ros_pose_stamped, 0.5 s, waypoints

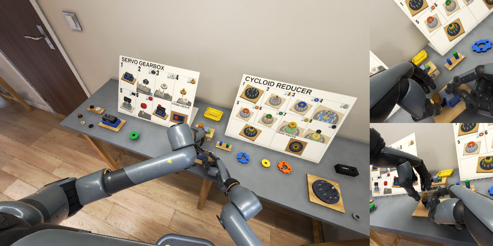R 419 -16 38, 20 80 -57, 98 -22 3, 0, tips 35 77 94, 30 110 121, 6 40 65, -13 38 59. L 494 12 71, -1 -1 -100, -94 35 1, 31, tips 17 -23 124, 26 -70 125, 6 -70 124, -13 -41 67. Base. Camera 124 11 671, 63 9 -77, 14 -99 0
right_pose: {position: {x: 0.4187, y: -0.0161, z: 0.0385}, orientation: {x: -0.686, y: -0.559, z: -0.372, w: 0.280}}
right_gripper: {position: 0.0000}
right_thumb: {thumb_x: 0.0351, thumb_y: 0.0769, thumb_z: 0.0940}
right_index: {index_x: 0.0295, index_y: 0.1100, index_z: 0.1206}
right_middle: {middle_x: 0.0056, middle_y: 0.0404, middle_z: 0.0646}
right_ring: {ring_x: -0.0130, ring_y: 0.0376, ring_z: 0.0594}
left_pose: {position: {x: 0.4944, y: 0.0117, z: 0.0714}, orientation: {x: 0.572, y: -0.820, z: 0.000, w: 0.007}}
left_gripper: {position: 0.0310}
left_thumb: {thumb_x: 0.0167, thumb_y: -0.0227, thumb_z: 0.1237}
left_index: {index_x: 0.0256, index_y: -0.0702, index_z: 0.1248}
left_middle: {middle_x: 0.0056, middle_y: -0.0702, middle_z: 0.1245}
left_ring: {ring_x: -0.0131, ring_y: -0.0406, ring_z: 0.0665}
base: {forward: 0.0000, left: 0.0000, turn_left: 0.000}

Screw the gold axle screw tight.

right_pose: {position: {x: 0.4178, y: -0.0169, z: 0.0314}, orientation: {x: -0.693, y: -0.555, z: -0.359, w: 0.288}}
right_thumb: {thumb_x: 0.0351, thumb_y: 0.0768, thumb_z: 0.0940}
right_index: {index_x: 0.0295, index_y: 0.1036, index_z: 0.1225}
right_middle: {middle_x: 0.0056, middle_y: 0.0401, middle_z: 0.0646}
right_ring: {ring_x: -0.0128, ring_y: 0.0379, ring_z: 0.0591}
left_pose: {position: {x: 0.4962, y: 0.0107, z: 0.0657}, orientation: {x: 0.781, y: -0.624, z: -0.001, w: 0.002}}
left_gripper: {position: 0.0307}
left_thumb: {thumb_x: 0.0168, thumb_y: -0.0228, thumb_z: 0.1237}
left_index: {index_x: 0.0259, index_y: -0.0703, index_z: 0.1249}
left_middle: {middle_x: 0.0056, middle_y: -0.0698, middle_z: 0.1245}
left_ring: {ring_x: -0.0132, ring_y: -0.0406, ring_z: 0.0666}
